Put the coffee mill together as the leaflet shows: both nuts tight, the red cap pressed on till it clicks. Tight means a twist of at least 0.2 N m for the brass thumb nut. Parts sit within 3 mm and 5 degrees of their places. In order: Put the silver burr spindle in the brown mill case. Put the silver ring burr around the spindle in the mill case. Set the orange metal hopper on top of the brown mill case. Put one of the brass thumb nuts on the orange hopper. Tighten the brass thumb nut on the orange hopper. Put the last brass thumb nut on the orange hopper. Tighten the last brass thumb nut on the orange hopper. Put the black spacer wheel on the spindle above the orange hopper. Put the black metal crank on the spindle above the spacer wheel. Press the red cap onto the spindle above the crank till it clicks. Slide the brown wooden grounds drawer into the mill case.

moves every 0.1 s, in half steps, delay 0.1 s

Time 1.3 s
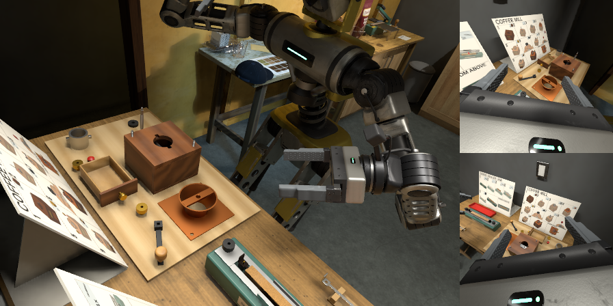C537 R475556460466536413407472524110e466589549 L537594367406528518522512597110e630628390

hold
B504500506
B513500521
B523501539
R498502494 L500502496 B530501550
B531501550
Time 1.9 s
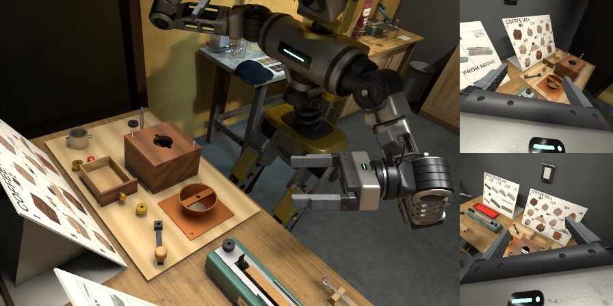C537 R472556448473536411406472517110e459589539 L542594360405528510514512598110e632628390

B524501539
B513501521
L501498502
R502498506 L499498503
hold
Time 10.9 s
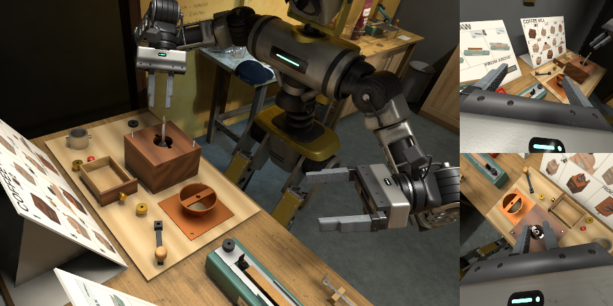C537 R473608427506582443401500489026e450606513 L548594351404528501505512599110e636628390

R429516516500538500540
R429522516500538500540
R431526516500538500540
R431528518500538500540
R433528517501538502540
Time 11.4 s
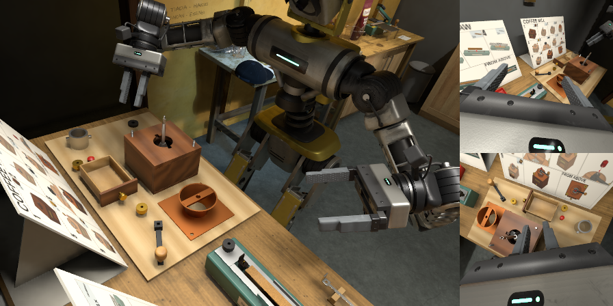C537 R454612431487582444403500524026e451606522 L548594352404528501505512599110e636628390

R433530517501538502534
R433532517500538500500
R434532519500538500500
R436534518500538500500
R438536517500538500500
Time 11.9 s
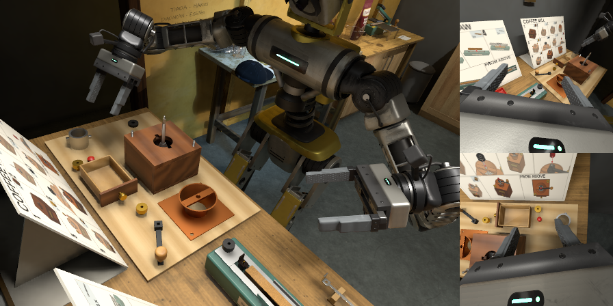C537 R436620436468582453417500556072e452608527 L548594352404528501505512599110e636628390

R440540518500538500500
R446546516498538501500
R452548515499538503500
R464546513501532502500
R478542509500526500500
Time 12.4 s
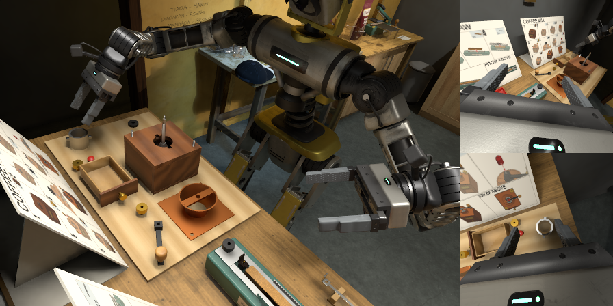C537 R421632441453582466442500581072e454611527 L548594352404528501505512599110e636628390

R491532504500516500500
R496520502500508500500
R500510500
hold
hold
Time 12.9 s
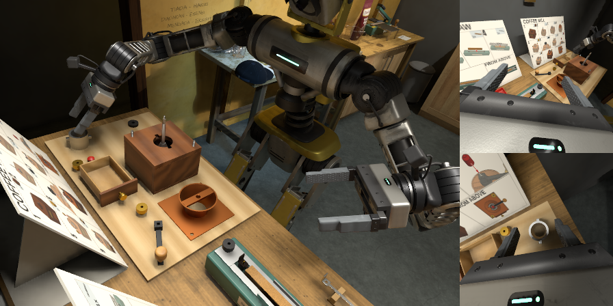C537 R418639442449582473454500589072e455614525 L548594351404528501505512599110e636628390

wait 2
R500506500
R500516500
R498526501
R500532500
R500530500
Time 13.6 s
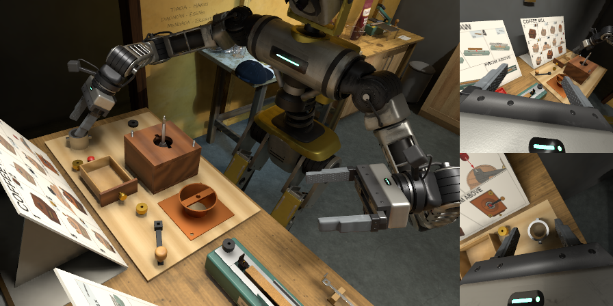C537 R417642442449582473453500588072e456615526 L548594351404528501505512599110e636628390

R500520500
R500508500
hold
hold
R500500500503500501460
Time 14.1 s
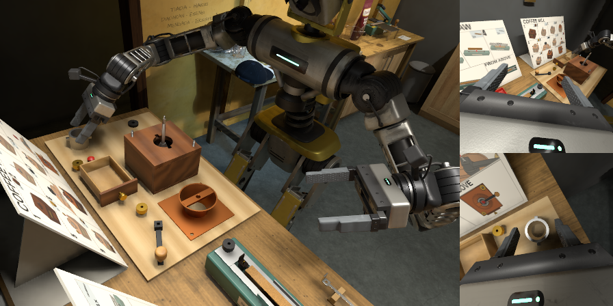C537 R417647442449582473453500588072e457617527 L548594351404528501505512599110e636628390

R500500500503500501460
R500500500500500500460
R500500500498500501460
R500500500500500500490
R500500500500500500490
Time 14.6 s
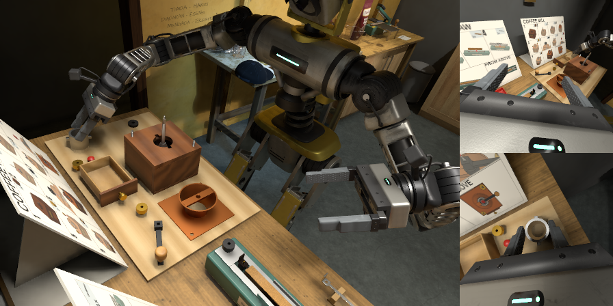C537 R418647442449582473453499588047e457617526 L548594352404528501505512599110e636628390

R500500500500500500490
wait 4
R500490500500498500500
R502480499500492500500
R503464497498482501500
R507456495498474501500
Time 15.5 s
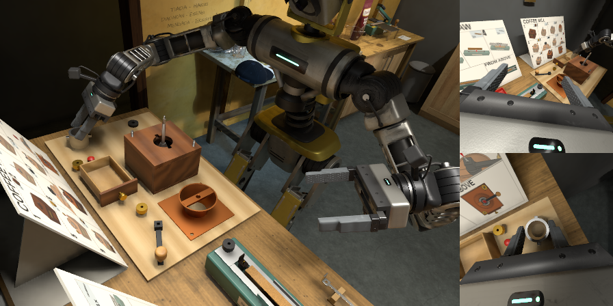C537 R418645442450582473451499587047e456616527 L548594351404528501505512599110e636628390

R513450495500468500500
R520450492500464500500
R526452489500462500500
R530456490500462500500
R534456488500462500500
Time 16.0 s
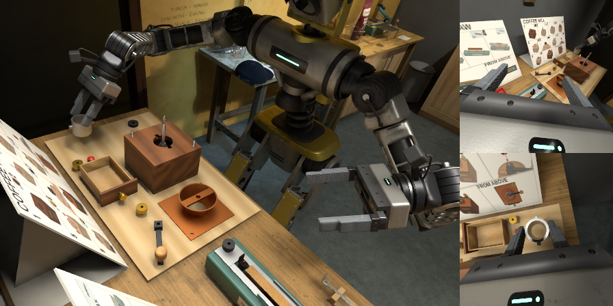C537 R422633440460582459427500569047e454610531 L548594351404528501505512599110e636628390

R537458489500462500500
R539462490500462500500
R543464489500462500500
R545466488500462500500
R545468488500464500500
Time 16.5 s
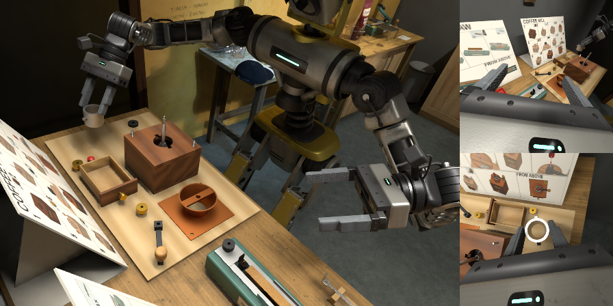C537 R432623437478582447408500539047e453605532 L548594352404528501505512599110e636628390

R547470487500464500500
R548470486500462500500
R549472488500462500500
R547474489500462500500
R550476490499462498500
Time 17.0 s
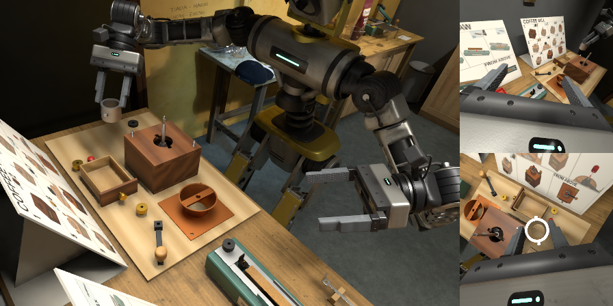C537 R445615434497582443400499505047e451604528 L548594351404528501505512599110e636628390

R549474488499464498500
R550474490500464500500
R550474490500462500500
R550476490500462500500
R550478490500462500500
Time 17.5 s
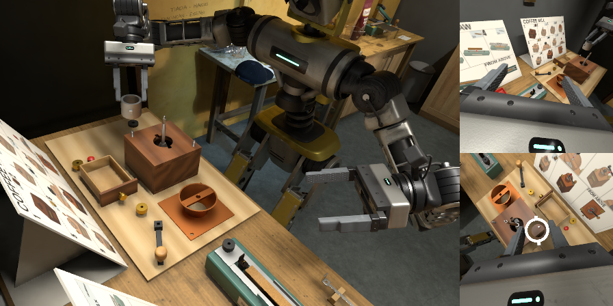C537 R458608431517582445405500470047e450603521 L548594351404528501505512599110e636628390

R551478492500462500500
R551478492500464500500
R551482492500464500500
R550486490499464498500
R540500492499470498500
